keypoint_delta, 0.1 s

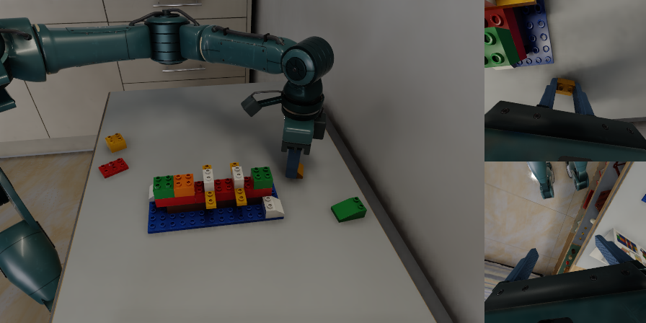R -390 178 102, 0 100 0, 73 0 68, 110. L 102 435 488, 0 100 0, 17 0 98, 30. Base. Camera 463, 1 66 75, 100 -2 0

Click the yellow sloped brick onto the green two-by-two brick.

L500472500497500490503500508 B500500500
